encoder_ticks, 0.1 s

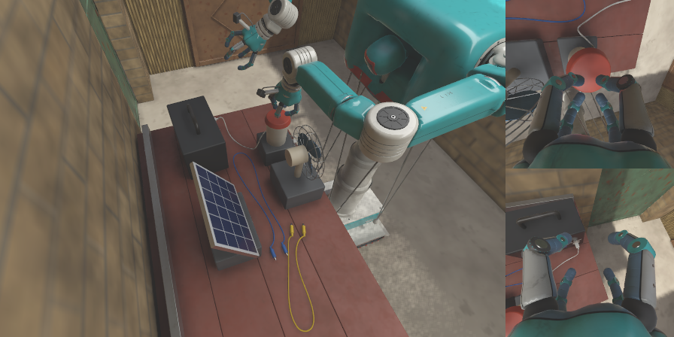R joints 105 61 -108 125 -127 80 65, 502 -275 321, 64 -33 -69, -72 -56 -40, 70, tips 0 -42 123, 42 0 123, 0 42 123, -42 0 123. L joints 80 22 -71 92 -99 75 35, 416 -52 239, 3 -28 -96, 65 -72 23, 27, tips 0 21 123, 20 0 123, 0 -20 123, -22 0 123. Torso joints 554. Base. Camera 734 567 848, -20 -56 -80, -94 34 -1
3242,2742,821,3465,604,2958,2782,70,0,-42,123,42,0,123,0,42,123,-42,0,123,2959,2301,1238,3100,927,2897,2450,27,0,21,123,20,0,123,0,-20,123,-22,0,123,554,0,0,2048

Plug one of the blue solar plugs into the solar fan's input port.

3241,2742,820,3463,603,2956,2781,71,0,-42,123,42,0,123,0,42,123,-42,0,123,2959,2300,1238,3096,927,2897,2447,12,0,17,121,13,0,121,0,-13,120,-14,0,121,554,0,4,1996
